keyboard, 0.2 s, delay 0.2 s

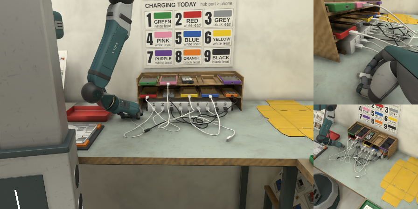R -113 361 1019, 1 76 65, 100 0 -2, 2, tips 18 34 106, 19 57 108, 7 44 70. Base. Camera 1178, -1 29 96, 100 3 0

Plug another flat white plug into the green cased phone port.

> x2 thumb 0 1 0 index 0 -1 0 middle 0 0 -3
